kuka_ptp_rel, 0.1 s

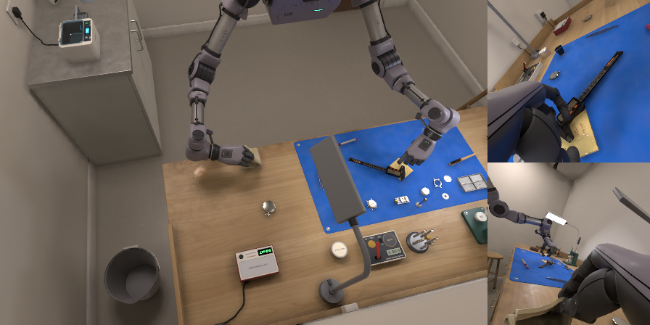R joints 16 35 73 112 -85 -68, 479 -296 74, -2 69 -72, 44 65 61, 0, tips 14 37 125, 21 50 125, 5 49 126, -11 47 122, -28 48 109. L joints 37 17 63 48 -83 -61, 615 330 40, 1 -2 -100, -58 82 -2, 23, tips 15 -20 108, 23 -72 109, 5 -44 74, -11 -40 66, -27 -38 59. Torso joints 520. Base. Camera 1087 -490 1178, -46 13 -88, 23 97 2

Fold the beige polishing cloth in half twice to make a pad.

R: PTP_REL {A1 1.26, A2 -0.59, A3 -2.13, A4 -0.74, A5 -1.64, A6 -1.02}
L: PTP_REL {A1 0.04, A2 0.00, A3 -0.05, A4 0.00, A5 0.01, A6 -0.02}
L: GRIP(22.4)
